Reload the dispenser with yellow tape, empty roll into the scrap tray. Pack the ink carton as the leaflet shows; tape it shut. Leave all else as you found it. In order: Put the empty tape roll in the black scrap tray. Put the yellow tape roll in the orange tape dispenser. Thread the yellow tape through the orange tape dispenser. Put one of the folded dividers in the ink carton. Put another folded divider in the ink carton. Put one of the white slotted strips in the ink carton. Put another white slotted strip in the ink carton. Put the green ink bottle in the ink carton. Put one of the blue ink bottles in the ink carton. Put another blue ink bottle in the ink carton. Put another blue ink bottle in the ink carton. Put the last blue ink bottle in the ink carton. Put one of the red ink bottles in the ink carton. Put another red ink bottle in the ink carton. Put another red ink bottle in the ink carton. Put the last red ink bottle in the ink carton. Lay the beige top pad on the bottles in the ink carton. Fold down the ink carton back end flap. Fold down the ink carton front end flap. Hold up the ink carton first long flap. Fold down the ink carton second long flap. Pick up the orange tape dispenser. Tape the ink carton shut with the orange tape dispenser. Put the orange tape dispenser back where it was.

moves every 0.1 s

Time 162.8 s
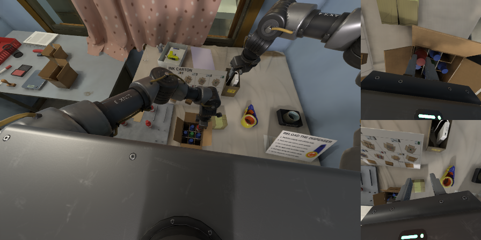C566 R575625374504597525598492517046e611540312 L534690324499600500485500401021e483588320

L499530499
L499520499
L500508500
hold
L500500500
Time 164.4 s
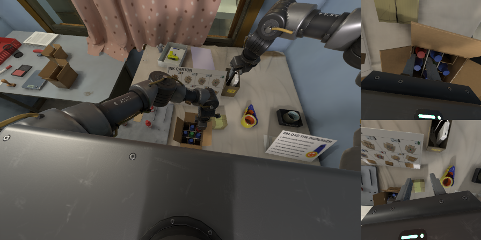C566 R575625374504597525598492517046e610540312 L532688324500600501486501401028e480588322

L463458504
L451470505
L443482506
L439492506
L438498507
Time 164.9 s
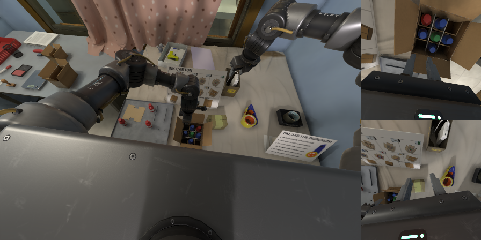C566 R575625374504597525598492517046e611540312 L507674327500600501486501401028e453580336

L437500507
L438500507
L439500506
L439500506
L439502506
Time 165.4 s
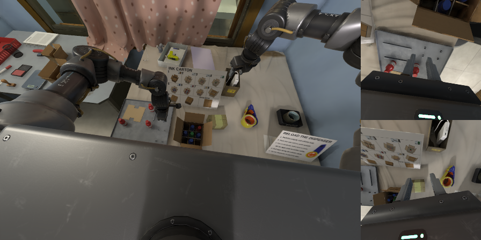C566 R575625374504597525598492517046e611540312 L474674331500600501486501401028e420577336

L439504506
L443512506
L449524506
L459531505
L475530503
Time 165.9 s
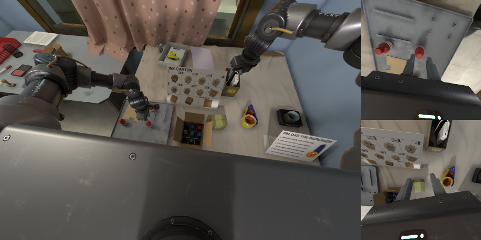C566 R576625374504597525598492517046e611540312 L445683334500600500486500401028e396579328

L489522501
L496511500
hold
hold
hold
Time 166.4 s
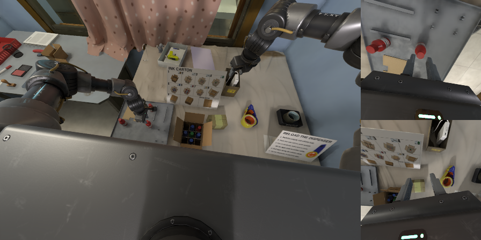C566 R575625374504597525598492517046e610540312 L442689334500600500486500401028e394582326

L500507501500500500507
L499515502
L499520501
L500520500
L500513500
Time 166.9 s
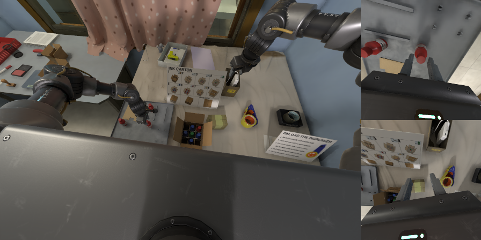C566 R575625374504597525598492517046e611540312 L442697335500600500486500401035e396587325

hold
hold
hold
L500500500500500500464
hold
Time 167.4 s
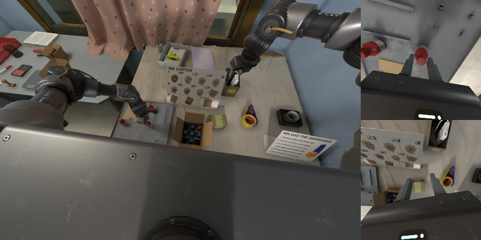C566 R575625374504597525598492517046e611540312 L442698335500600500486500401026e397587324

hold
hold
hold
hold
L501495499
L501486499
